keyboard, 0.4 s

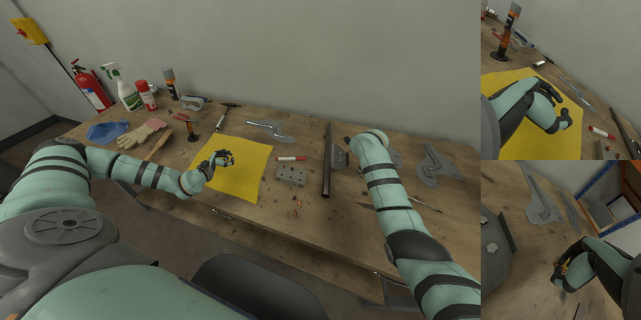R 473 512 371, 0 100 0, 100 0 5, 0, tips 15 30 90, 15 47 92, 5 37 59. L -34 453 415, 93 20 30, 32 -11 -94, 6, tips 14 -26 91, 15 -52 92, 6 -37 62. Base. Head 22 46. Camera 707, -1 75 66, 100 2 0

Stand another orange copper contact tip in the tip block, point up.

R> a17 r10 w4 i5 q1 j1 middle 0 0 1 L> x1
